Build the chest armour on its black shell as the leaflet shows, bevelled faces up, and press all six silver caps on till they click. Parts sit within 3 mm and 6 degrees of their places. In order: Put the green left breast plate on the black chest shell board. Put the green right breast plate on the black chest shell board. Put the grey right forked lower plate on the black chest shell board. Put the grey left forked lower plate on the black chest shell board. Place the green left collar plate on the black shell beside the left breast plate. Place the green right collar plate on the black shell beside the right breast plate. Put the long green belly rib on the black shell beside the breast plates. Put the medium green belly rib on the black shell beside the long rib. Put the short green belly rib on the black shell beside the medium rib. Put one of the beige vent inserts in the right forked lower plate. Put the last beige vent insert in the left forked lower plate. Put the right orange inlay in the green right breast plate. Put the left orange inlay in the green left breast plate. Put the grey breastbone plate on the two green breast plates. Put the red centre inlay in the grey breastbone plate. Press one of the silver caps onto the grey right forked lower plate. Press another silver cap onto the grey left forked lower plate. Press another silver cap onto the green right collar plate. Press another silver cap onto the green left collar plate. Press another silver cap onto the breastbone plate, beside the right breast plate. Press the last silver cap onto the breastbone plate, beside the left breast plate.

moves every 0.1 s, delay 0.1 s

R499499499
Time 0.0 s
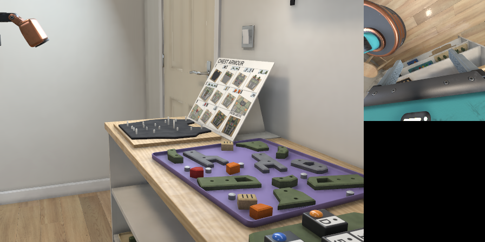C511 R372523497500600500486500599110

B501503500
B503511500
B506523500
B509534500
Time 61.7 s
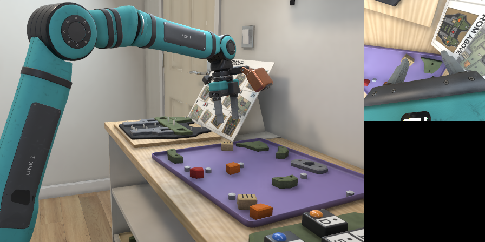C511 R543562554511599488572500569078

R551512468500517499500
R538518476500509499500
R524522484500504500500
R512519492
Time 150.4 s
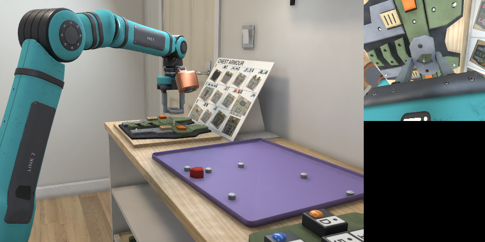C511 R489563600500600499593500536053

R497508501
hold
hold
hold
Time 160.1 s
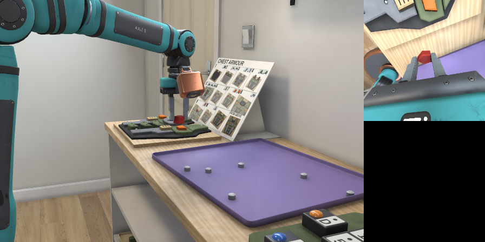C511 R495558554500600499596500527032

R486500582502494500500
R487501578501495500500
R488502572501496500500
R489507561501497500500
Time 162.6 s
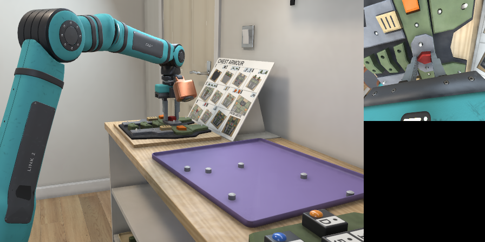C511 R489569599500600500593500536032

hold
R499500499500500500514
R499500499500500500511
hold
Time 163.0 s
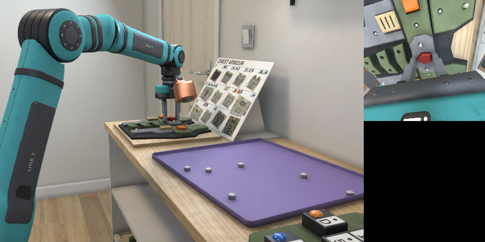C511 R489570599500600500593500536043

hold
R499499499
R499492499
R500483497
R501476486
R503475470
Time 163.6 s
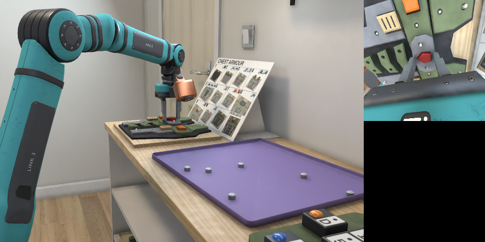C511 R489567599500600500593500536043

R505481449500499500500
R507490432500499500483
R508496421500498500500
R509498417
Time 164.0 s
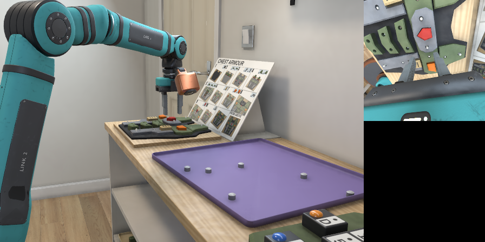C511 R491561581500600500593500537031

R509498417500498500500
R509498417
R509499417499498499500
R509499417499497499500
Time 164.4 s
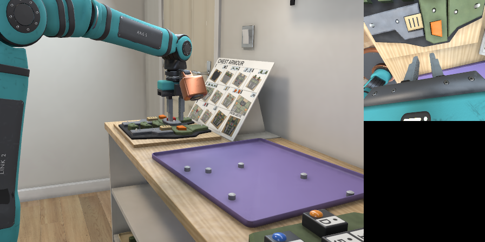C511 R495561552499600501592500539026

R509499417
R509498417499498500500
R509498417499498500500
R509499418499498500500
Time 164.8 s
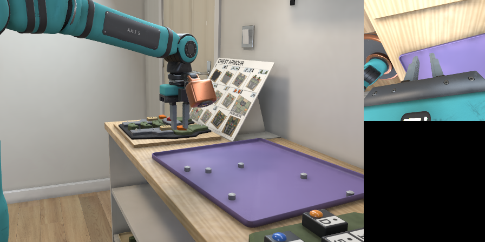C511 R498561523500600501591500542026

R509503421499498499500
R508508427
R506517443499499499500
R505523460
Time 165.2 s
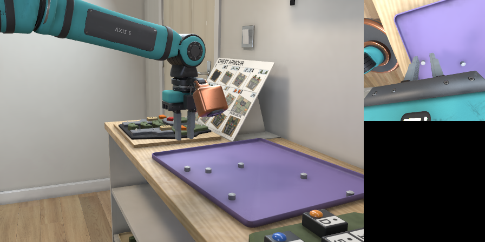C511 R501563496500600501590500544026

R503524478
R501519490
R500510497
R499504499
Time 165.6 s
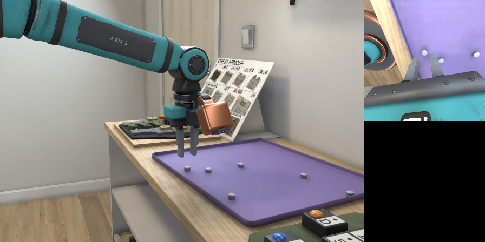C511 R502571488500600501590500544026

hold
hold
hold
R500503499
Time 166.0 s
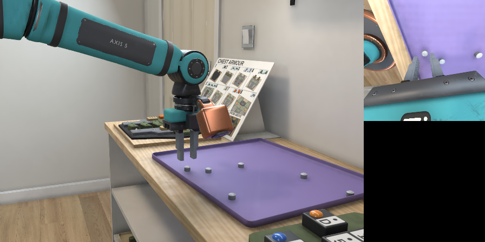C511 R502572488500600500590500544026

R500508498
R500514498
R499517499
R499515499
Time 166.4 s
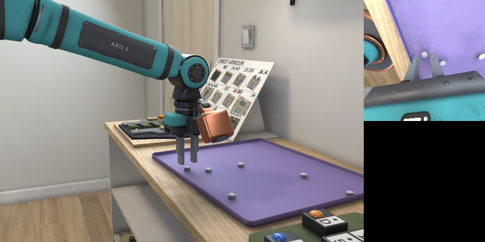C511 R502576488500600500590500544026

R499511500
R499506499
R499503500500500500481
hold
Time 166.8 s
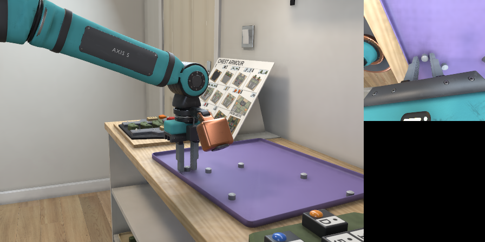C511 R502579488500600500590500544026

hold
R499499499
R499497499
R499490499
R499481500
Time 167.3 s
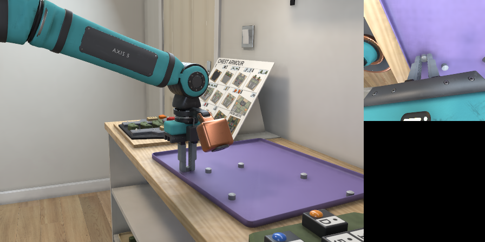C511 R502579488500600500590500544015

R497467504
R493456511500499500500
R483457529
R474465548500498500500
